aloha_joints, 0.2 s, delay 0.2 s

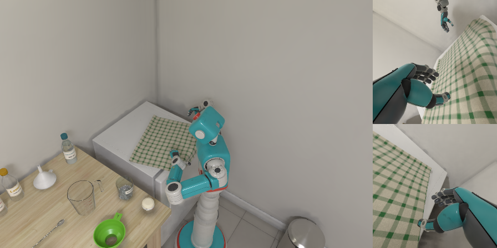R joints -32 31 106 91 69 -95 -19, 28 -497 96, 25 13 -96, 67 -74 8, 41, tips 10 6 82, 14 56 83, 3 56 83, -8 57 81, -18 58 72. L joints 84 15 -102 124 25 -29 49, 200 -150 95, 7 -47 -88, 4 88 -47, 32, tips 10 -10 82, 14 -52 82, 2 -53 82, -9 -54 80, -18 -55 72. Torso joints 357. Camera 400 939 1322, -17 -73 -66, -98 18 5
[1.461, 0.262, -1.786, 2.169, 0.434, -0.511, 0.859, 0.51, 0.010, -0.010, 0.082, 0.014, -0.052, 0.082, 0.002, -0.053, 0.082, -0.009, -0.054, 0.080, -0.018, -0.055, 0.072, -0.564, 0.536, 1.855, 1.586, 1.212, -1.652, -0.340, 0.64, 0.010, 0.006, 0.082, 0.014, 0.056, 0.083, 0.003, 0.056, 0.083, -0.008, 0.057, 0.081, -0.018, 0.058, 0.072, 0.357]

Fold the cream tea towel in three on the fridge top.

[1.303, 0.189, -1.692, 2.088, 0.316, -0.795, 0.978, 0.35, 0.010, -0.015, 0.082, 0.014, -0.046, 0.083, 0.002, -0.047, 0.083, -0.009, -0.049, 0.080, -0.018, -0.049, 0.072, -0.550, 0.611, 1.726, 1.518, 1.173, -1.582, -0.467, 0.64, 0.010, 0.005, 0.082, 0.014, 0.057, 0.083, 0.003, 0.056, 0.083, -0.008, 0.057, 0.081, -0.018, 0.059, 0.072, 0.357]
